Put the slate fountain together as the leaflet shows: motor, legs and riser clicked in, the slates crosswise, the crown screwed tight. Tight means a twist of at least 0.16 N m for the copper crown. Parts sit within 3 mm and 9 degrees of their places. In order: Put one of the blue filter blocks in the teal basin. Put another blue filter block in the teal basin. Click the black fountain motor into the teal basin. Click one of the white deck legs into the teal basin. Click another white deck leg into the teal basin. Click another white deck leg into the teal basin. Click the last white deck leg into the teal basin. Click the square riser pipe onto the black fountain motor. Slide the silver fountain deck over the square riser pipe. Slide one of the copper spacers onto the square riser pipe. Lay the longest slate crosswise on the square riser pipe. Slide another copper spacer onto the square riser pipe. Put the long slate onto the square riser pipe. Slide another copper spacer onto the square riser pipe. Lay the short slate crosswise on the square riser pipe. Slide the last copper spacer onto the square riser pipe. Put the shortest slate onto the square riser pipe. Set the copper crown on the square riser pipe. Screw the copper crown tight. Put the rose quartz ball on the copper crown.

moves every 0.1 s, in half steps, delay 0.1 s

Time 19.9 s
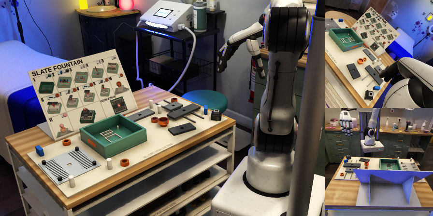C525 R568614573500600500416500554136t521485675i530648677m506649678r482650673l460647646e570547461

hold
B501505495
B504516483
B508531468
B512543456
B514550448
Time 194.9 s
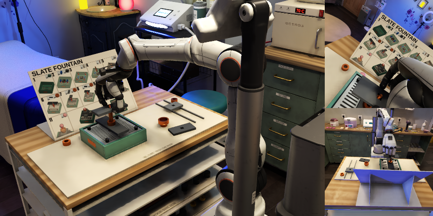C525 R443642562496600497435500576027t523532655i524599656m509564589r485560580l469559573e547571472

R503538504483500520500
R502540501488500514500
R503538499
R501532498
R501518498
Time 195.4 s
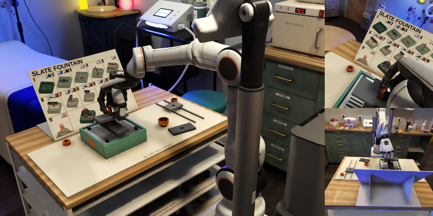C525 R442652562483597485434500575027t523532655i524599656m509564589r485560580l469559573e547571474

hold
hold
hold
R501502498t501509497i501492497
Rt500499500i500499500
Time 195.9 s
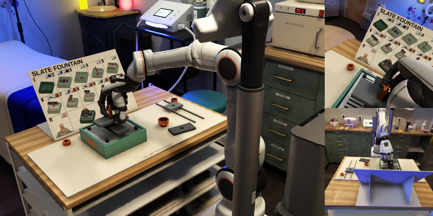C525 R442654562483597485434500576027t523532655i524599656m509564589r485560580l469559573e547571474

Ri500501500
Rt500499500i500501500
Rt499498501i499502501
Rt499497503i499502503
R502498501t498492512i498507512m500498506r500500504l501498503
Rt498497510m500497510r500498505l500498504
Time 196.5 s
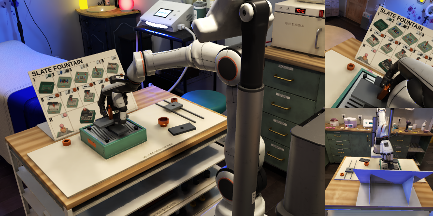C525 R442655562483597485434500575034t522528658i523603659m509564589r485560580l469559573e546571474

Rt498499506i499503506m500499512r501496506l501497508
Rt498503500m500500509r500498507l500499505
Rm500501506r500499506l500500504
Rt501499500m500500503r500501505l501500502
R504482500r500500503l501500502
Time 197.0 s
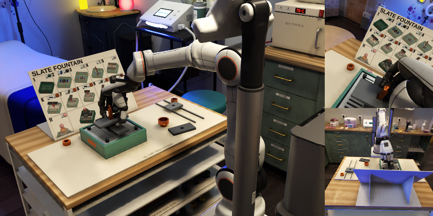C525 R442654562483597485434500576037t519527666i521608668m509562604r486557589l469556581e546571474

R505454503t502499501m500500501r500500503l501500502
R487440502500498500500l500500502
R455444499500492500500l500499502
R424466494498488499500
R400488493498486499500
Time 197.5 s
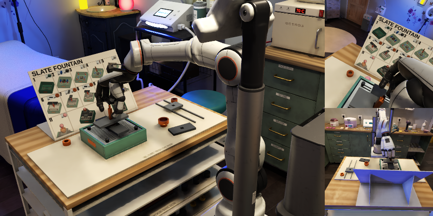C525 R438644562483597485433500574038t521525667i521608668m509562605r486557594l469556584e545571475

R389514492499486502500l501500500
R388530489501486503500
R396544491501486503500
R414554496500486504500
R433568499499488506500
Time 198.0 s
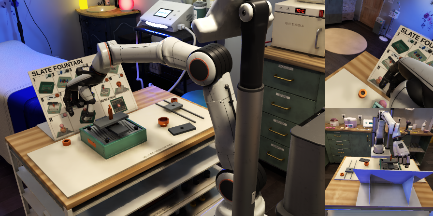C525 R407650560488598482422502563038t522525667i521608668m509562605r486557594l470555585e523578491

R446584499500488504500
R463588497500488504500
R484572496500492504500
R500544496
R504516497501500503500
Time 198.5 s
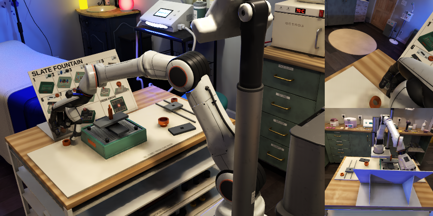C525 R396669559489597479416502554038t522525667i521608668m509562605r486557594l470555585e515583497

R504502500
hold
hold
Rt501505491i502495491
hold
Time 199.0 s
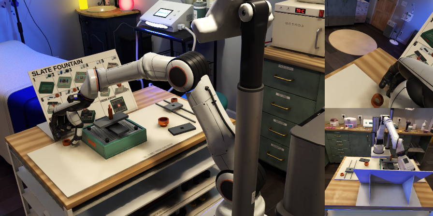C525 R396672559488597480416501554037t522526666i521607668m509562605r486557594l470555585e515583497

Rt501504491i501496491
Rt501503495i501496496
Rt501503497
Rt500500503i500499500
Rt501505499i501495498m500500497r500500497l500500497
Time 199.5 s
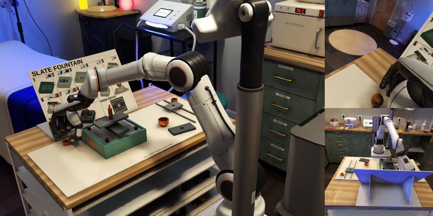C525 R396672559488597480416501554026t523533655i524599657m509562605r486557594l470555585e515583497

Rt500499500i500499499m499500500r499500500l501500500
R502504501t500502499i500497499m500500499r500500499l500500499
R503516504t500499499i499502501m500500502r500500502l500500502
R502526505t500500499r500500501l500500501
R503524504499500502500
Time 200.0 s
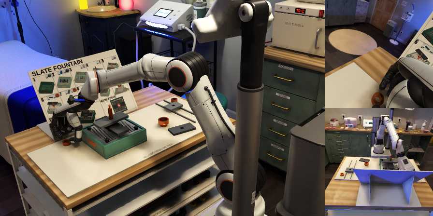C525 R396674559488597480416501554024t523535655i524598656m509562605r486557593l470555584e514583498

R502516501i500501500
hold
hold
Rt501504500i500498500
Rt501506500i501496500
hold
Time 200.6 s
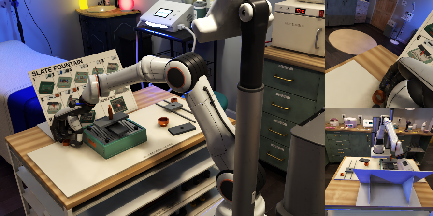C525 R396677559487597479416500554022t524536654i524598656m509562606r486557594l470555585e513584499

R503500499i500496500
Ri500496501
R503500499t500502501i500496501
Rt500502500i500495500
Rt500503500i500495500
